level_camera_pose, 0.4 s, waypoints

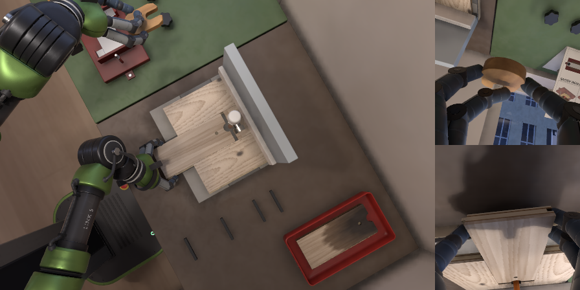R -139 846 -6, 29 94 19, -48 -3 88, 89, tips 0 -52 145, 12 54 147, -12 54 147. L -166 603 291, 57 77 30, -60 14 79, 26, tips 0 24 145, 12 -35 146, -12 -3 139. Base. Camera 1708, 1 100 5, 100 -1 0
R465711248529594519452497588089t500500500i500500500m500500500 L458651323557577530440514579026t500500500i500500500m500500500 B500500500

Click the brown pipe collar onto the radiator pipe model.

R468711250529594519452497588074t500523499i500480500m500480500 L458651323557577530440514579011t500477491i500540484
